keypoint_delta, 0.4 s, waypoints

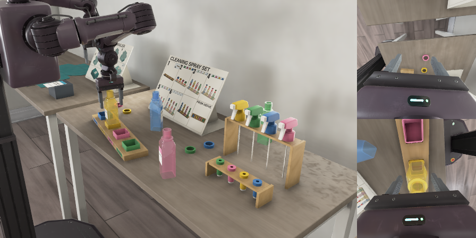R -297 548 1435, 0 100 0, -89 0 -47, 78. L -437 442 1802, 0 100 0, 88 0 47, 80. Base. Camera 679, 0 40 92, 100 0 0

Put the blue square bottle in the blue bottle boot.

R507413500502500498500500503 L500500500 B500500500
